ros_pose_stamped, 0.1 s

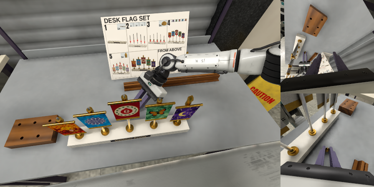R 425 -31 21, -25 59 -77, 92 39 0, 17. L 462 411 263, 42 -53 -74, 78 62 0, 51. Base. Head -10 55. Camera 141 -12 552, 56 -10 -82, -17 -99 0
right_pose: {position: {x: 0.4255, y: -0.0315, z: 0.0213}, orientation: {x: -0.519, y: -0.784, z: -0.190, w: 0.284}}
right_gripper: {position: 0.0171}
left_pose: {position: {x: 0.4615, y: 0.4113, z: 0.2628}, orientation: {x: 0.405, y: 0.841, z: -0.158, w: 0.323}}
left_gripper: {position: 0.0508}
base: {forward: 0.0000, left: 0.0000, turn_left: 0.000}
head: {pan: -0.172, tilt: 0.960}

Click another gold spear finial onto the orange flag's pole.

right_pose: {position: {x: 0.4265, y: -0.0326, z: 0.0336}, orientation: {x: -0.519, y: -0.784, z: -0.190, w: 0.284}}
right_gripper: {position: 0.0011}
